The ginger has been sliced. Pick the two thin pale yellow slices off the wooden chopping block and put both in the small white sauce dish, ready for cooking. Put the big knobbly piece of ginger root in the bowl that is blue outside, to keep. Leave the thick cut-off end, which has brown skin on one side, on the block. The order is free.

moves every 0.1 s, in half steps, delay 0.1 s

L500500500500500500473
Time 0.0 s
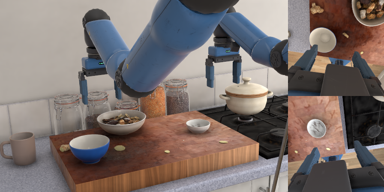C515 R565583578499600500592501539094e595548507 L466581536500600500592500539094e496547466

L484506505503492505500
L456516514510480510500
L433526521515470514500
L418532527516466515500
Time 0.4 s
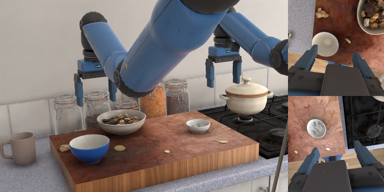C515 R565584578499600500592501539094e595548507 L458585539493600505586503551094e493547465

L409534528519462515500
L408534530520462513500
R501498498 L422528525522464514500
R501498498 L441518520522468514500
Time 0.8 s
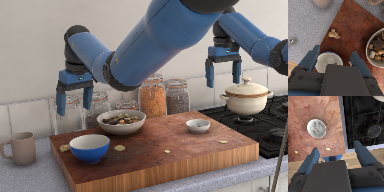C515 R565583578499600500592501539094e595548507 L439592545480597515568502573070e488543465

L464512510515478509500
L486504505
L499500502503498502500
hold
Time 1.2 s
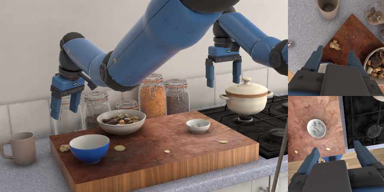C515 R565583578499600500592501539094e595548507 L434593547475595519560500580067e487543465

hold
R500506500 L500504500
R500518500e500518500 L500518500e500518500
R501534498e500536500 L500536500e500536500
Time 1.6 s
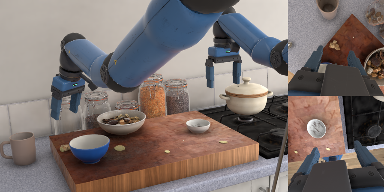C515 R565585578499600500592501539094e595548507 L434594547474594520560500580067e488544464

R500546500e501544498 L500546500e500544500
R499550502e501544498 L500548500e500542500
R500544500e501542498 L500544500e500540500
R501534498e500538500 L500534500e500538500
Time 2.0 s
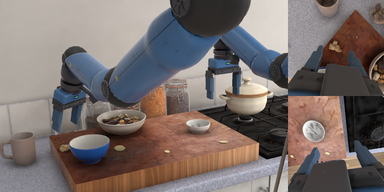C515 R565596578499600500592501539094e595559507 L434606547474595520560500580067e488554464

R501518498e499530502 L501518498e499532502
hold
hold
hold
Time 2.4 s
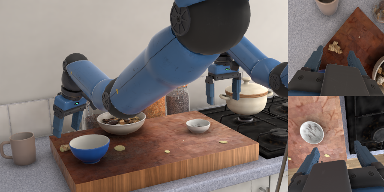C515 R565598578499600500592501539094e595563507 L434608547474595520560500580067e488559464

hold
hold
L499526502
L498550503
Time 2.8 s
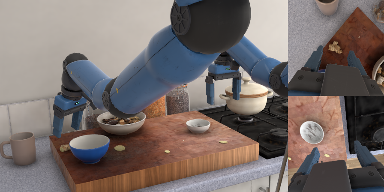C515 R565598578499600500592501539094e595563507 L434611547474595520560500580067e488558465

L498554503502500501500
L496546505
L499538502500500503500
L499524502
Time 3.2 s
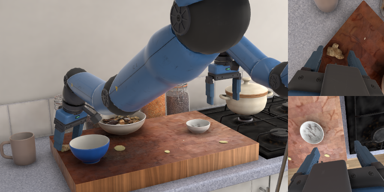C515 R565598578499600500592501539094e595563507 L433621548473594520560500580067e487557465

L502512501
hold
hold
L500502500500500500460
L500502500500500500460
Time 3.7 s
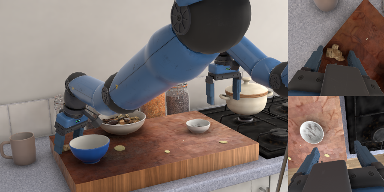C515 R565598578499600500592501539094e595563507 L433623548473594520560500580067e487556466

L501502498500500500460
L501502498500500500460
L500502500500500500460
L500502500500500500490
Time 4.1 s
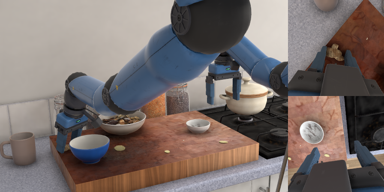C515 R565598578499600500592501539094e595563507 L433623548472594521560500580049e487557465

L500502500500500500490
L500502500500500500490
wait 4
L500470500
L500438500
L508416493
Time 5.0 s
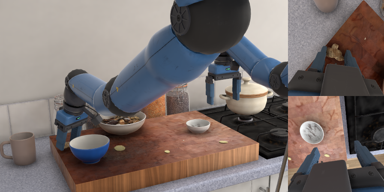C515 R565598578499600500592501539094e595563507 L433618548472594521560500580049e488558465

L518416481
L538444458
L558476439
L568496429
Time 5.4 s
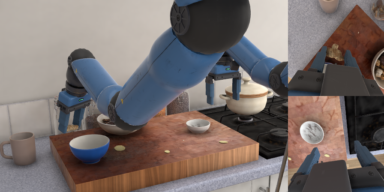C515 R565598578499600500592501539094e595563507 L440604542472594521560500580049e491565461

L567500430498500499500
L557502443
L543502458
L523502477
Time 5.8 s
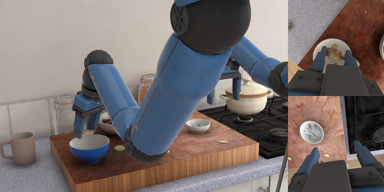C515 R565598578499600500592501539094e595563507 L453604528473594521560500580049e499580450

L508502493
hold
hold
L498520499
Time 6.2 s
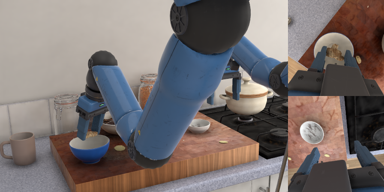C515 R565598578499600500592501539094e595563507 L455604526473594521560500580049e501582448

L498542499
L498546499
L498540499
L498532499
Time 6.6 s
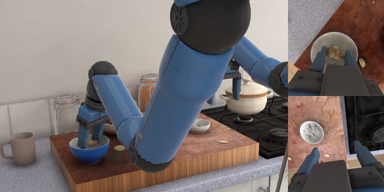C515 R565598578499600500592501539094e595563507 L455612526473594520560500580049e502583446

L500522500
L500510500
hold
hold
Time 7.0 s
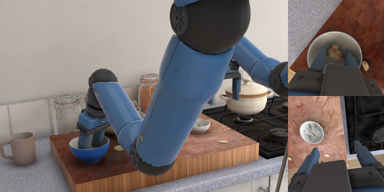C515 R565598578499600500592501539094e595563507 L454616526473594521560500580049e503584444

hold
hold
L500500500500500500514
L500500500500500500506
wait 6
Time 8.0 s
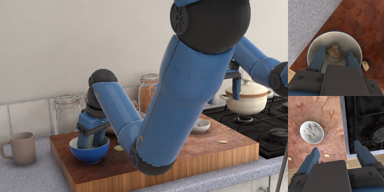C515 R565598578499600500592501539094e595563507 L454617526473594521560500580055e502584444

hold
hold
R496510482513484505460 L500472500
R491518463525468510460 L500446500
R490526444524458508460 L501426498
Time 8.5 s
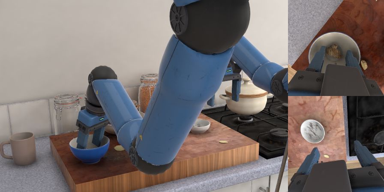C515 R565600575496600506589501546094e596566504 L454613527473594521560500580055e502584445

R489528433515452504500 L502422497
R487532429510450497460 L501432498
R486534433508448496461 L500450500
R487532439506448495500 L499472502
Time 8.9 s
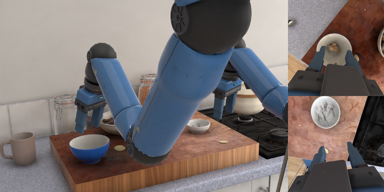C515 R562606561490598516566495575051e599582489 L455597526473594521560500580055e500580449

R487528445505452494500
R490522454502458494500
R493514467502466494500
R496506482501480496500
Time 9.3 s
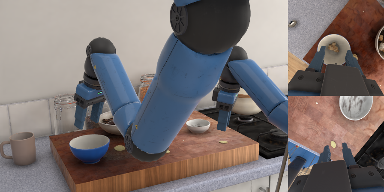C515 R559612550489598515536490593034e601589478 L454595526473594521560500580055e500579451

hold
hold
R502522501492500497500
R504544501488500493500
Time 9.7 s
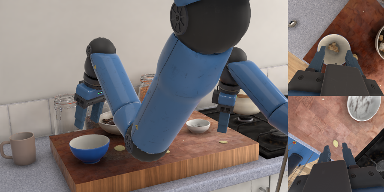C515 R559613548489598514530490595034e602590477 L454595526473594521560500580055e500579451

R504546501486500492500
R504538501487500490500
R503530500487500490500
R501522498488500493500
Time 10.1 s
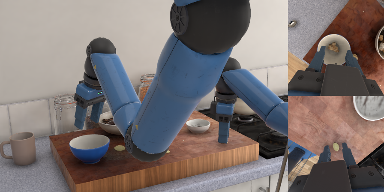C515 R560623548497600504530497595034e600588479 L454595526473594521560500580055e500579451

R500510500492500497500
hold
hold
R500504500500500500500
R500504500500500500466
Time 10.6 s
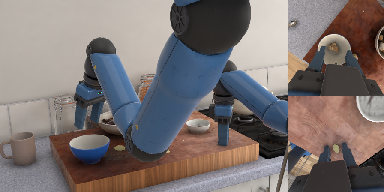C515 R560624548499600499530501596034e599586482 L454595526473594521560500580055e500579451

hold
hold
hold
hold
hold
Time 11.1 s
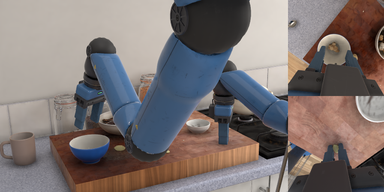C515 R560624549499600499530501595015e599586482 L454595526473594521560500580055e500579451

hold
hold
R493476509508500503500
R483450528512500507500
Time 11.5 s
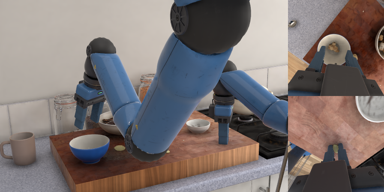C515 R560624549499600500530501596015e599586482 L454595526473594521560500580055e500579451

R466448557
R451462579500500500500
R446478585497500498500
R448488583
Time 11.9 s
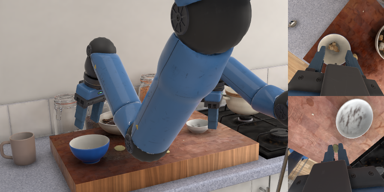C515 R552614562497600503530498595015e593578491 L455595526473594521560500580055e500579451

R457492571498500499500
R468492554497500498500
R483494532
R494496511
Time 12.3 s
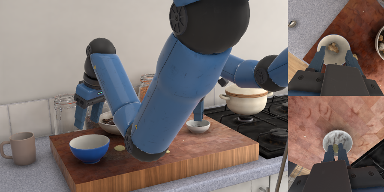C515 R543613576499600500530500596015e585558506 L454595527473594520560500580055e500579451

hold
hold
R501522498
R502544497497500500500
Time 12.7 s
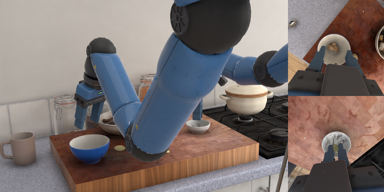C515 R543613577499600501530499596015e584555507 L455595526473594521560500580055e500579451

R502542497
R503528500498500499500
R503514500
hold
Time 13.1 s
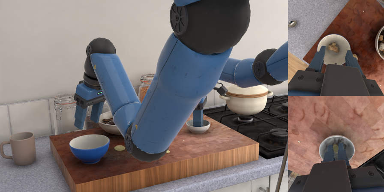C515 R543622576500600499530501596015e584554508 L454595526473594520560500580055e500579451

R500500497
hold
R500500500500500500514
R500500500500500500508
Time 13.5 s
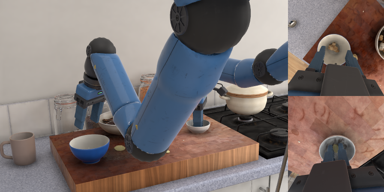C515 R543622576500600499530501596015e584554508 L454595526473594521560500580055e500579451

hold
hold
hold
hold
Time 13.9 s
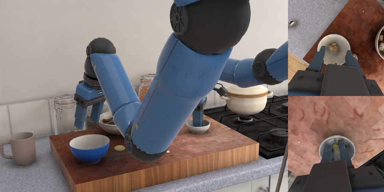C515 R543622576500600499530501596023e584554508 L454595526473594521560500580055e500579451

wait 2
R500466497500500500515
R495434491500502500500
R474440462500508500500
R452462432500512500500
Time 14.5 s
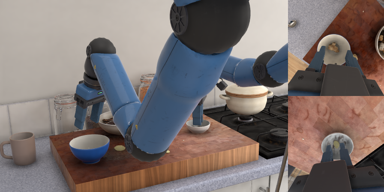C515 R542613575499600499531501595023e583558505 L454595526473594520560500580055e500579451

R441482413500516500500
R437494408498520499500
R437502408498520499500
R436502410500520500500
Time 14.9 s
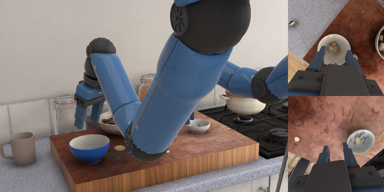C515 R531610559499600499541501591038e579565496 L454595526473594521560500580055e500579451

R438502411499520502500
R441502416497520500500
R453508433500518500500
R469514453500514500500
